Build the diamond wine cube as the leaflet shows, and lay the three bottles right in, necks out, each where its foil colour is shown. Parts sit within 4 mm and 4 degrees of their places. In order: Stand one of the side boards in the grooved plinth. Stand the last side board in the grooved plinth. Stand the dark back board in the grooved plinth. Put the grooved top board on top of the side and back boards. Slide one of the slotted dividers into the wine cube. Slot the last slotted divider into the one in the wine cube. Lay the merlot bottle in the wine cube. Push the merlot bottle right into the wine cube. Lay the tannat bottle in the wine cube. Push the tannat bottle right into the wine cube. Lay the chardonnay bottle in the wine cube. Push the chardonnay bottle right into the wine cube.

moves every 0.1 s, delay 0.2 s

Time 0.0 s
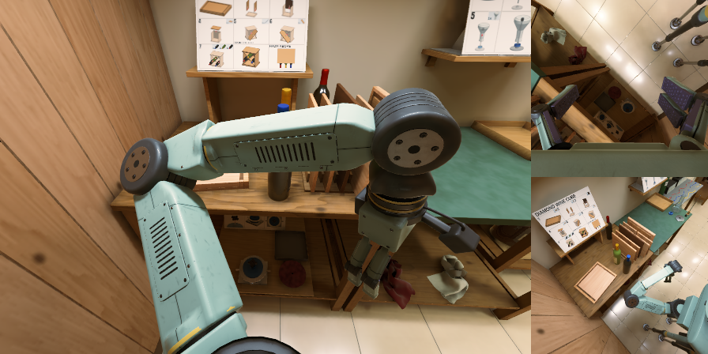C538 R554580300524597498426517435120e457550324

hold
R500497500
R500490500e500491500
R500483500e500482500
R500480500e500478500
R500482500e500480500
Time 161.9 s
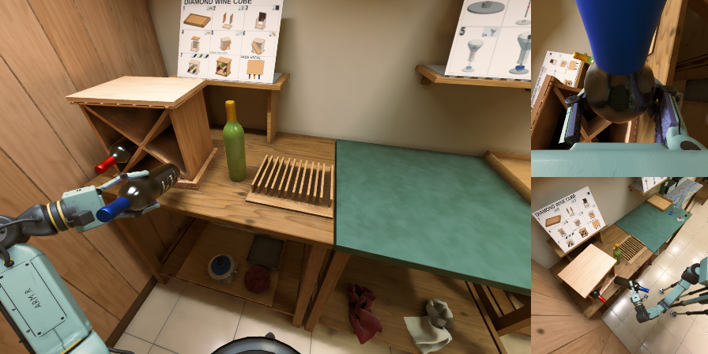C538 R426584348575514565513593466072e432634262

R487499504517507505500
R489499504515506504500
R492499504512505503500
R496498502508503502500
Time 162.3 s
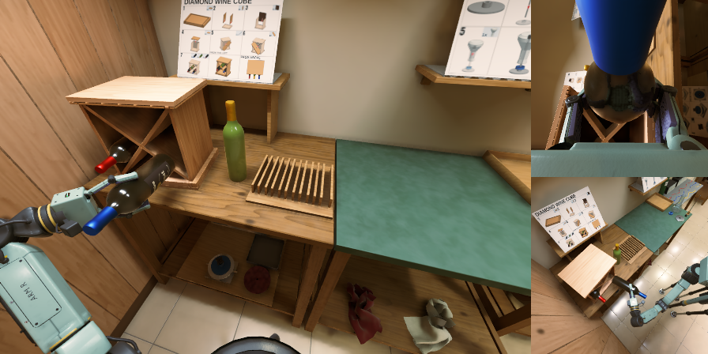C538 R419585349581504558503599488072e430631267

hold
hold
R502496508503499500500e500499500
R503495518503498499500
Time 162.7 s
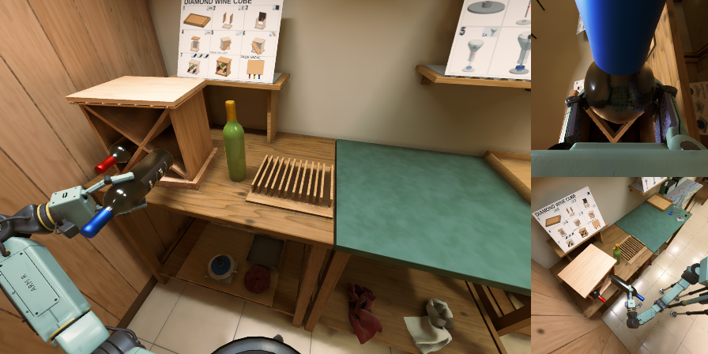C538 R417586350584501554500600498072e429628270

R504495529
R505497536502500500500
R506497541
R507498540
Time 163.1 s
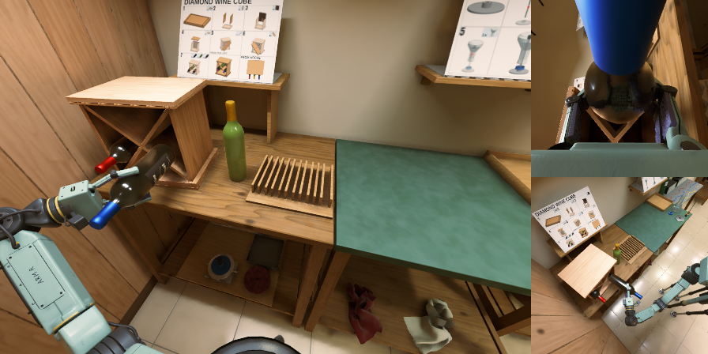C538 R418585357583500555501600499072e429627273

R507499536
R507501531
R506502524
R506503520
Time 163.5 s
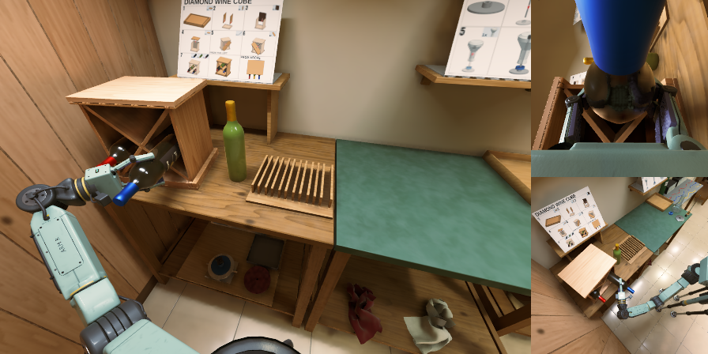C538 R421586375584501555500600499072e429621283

R506505517
R507506516e503499506
R506504514
R504502511
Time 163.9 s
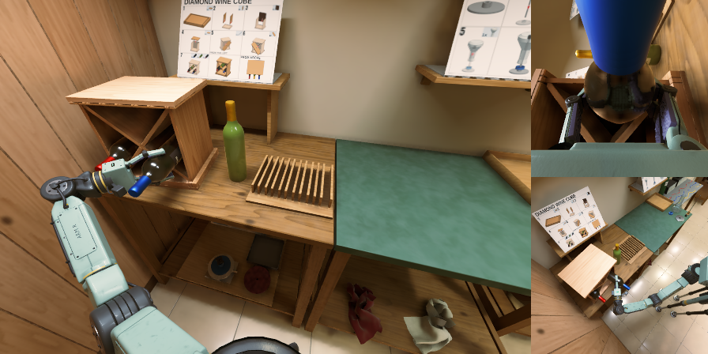C538 R423589384584501555500600499072e431618289

R502499505
R501498501
hold
R500497499503499500500
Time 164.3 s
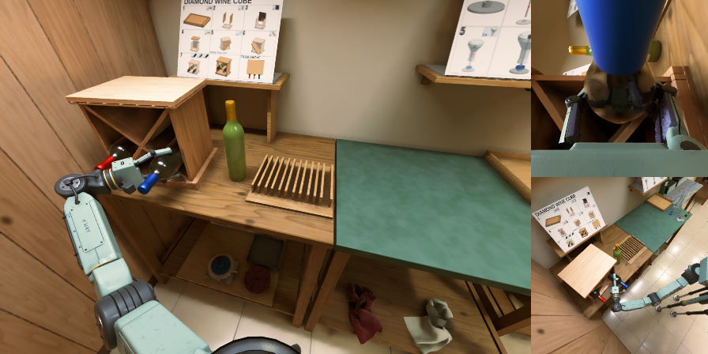C538 R425591389584501555500600499072e431617291

hold
hold
R500496499503500500500
hold
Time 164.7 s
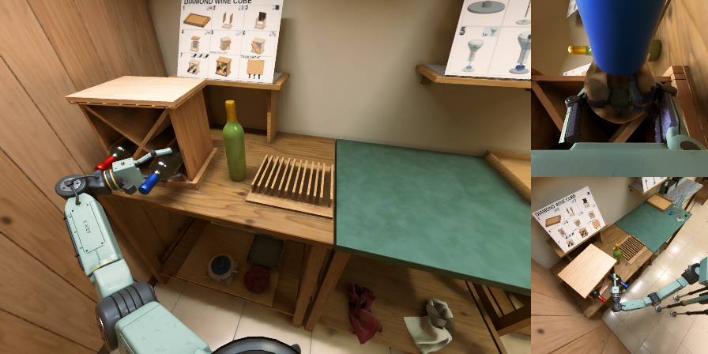C538 R425591389583500555500600500072e431618291

R500499499501500500522
R500499499
hold
hold
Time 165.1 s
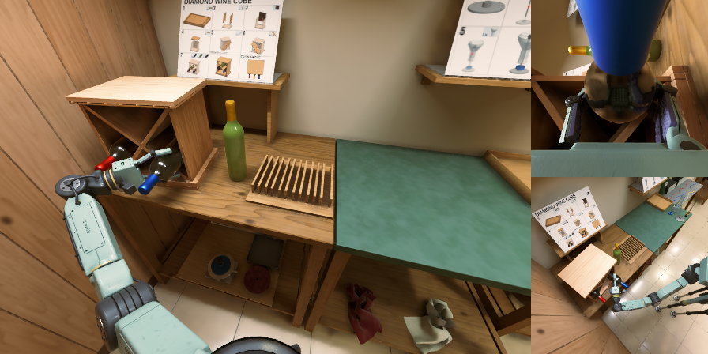C538 R425591389583501555500600500076e431618291

hold
hold
R500502494
R498501482
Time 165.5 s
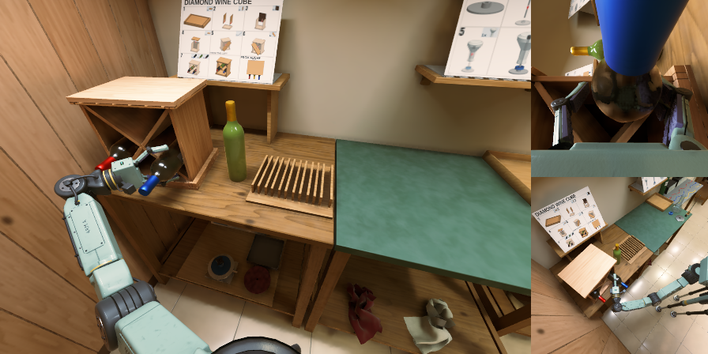C538 R425590389583500555500600501094e431618291

R496501468499500500500
R495501457
R494499450499501500500e498518470
R493494449e498514471
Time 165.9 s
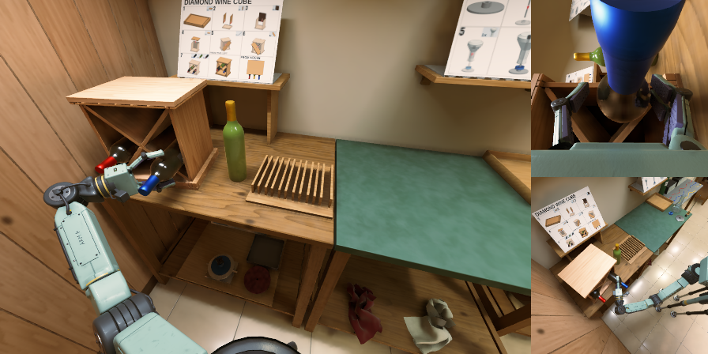C538 R424591379583500556500600500094e431622286

R493491448e499512473
R494489448e499511474
R495485456
R496478467
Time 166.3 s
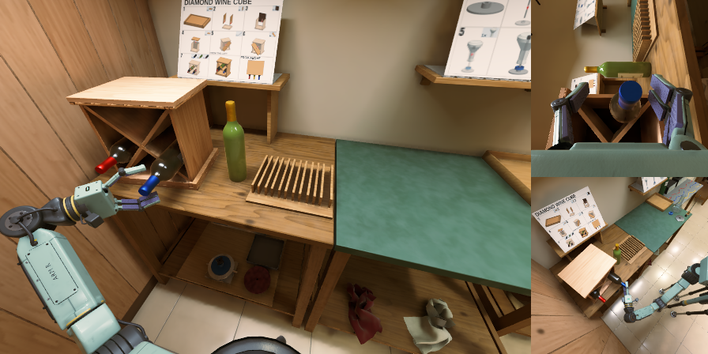C538 R421588357583501556500600500094e431630273

R498477486
R501483505
R503490520
R504496528
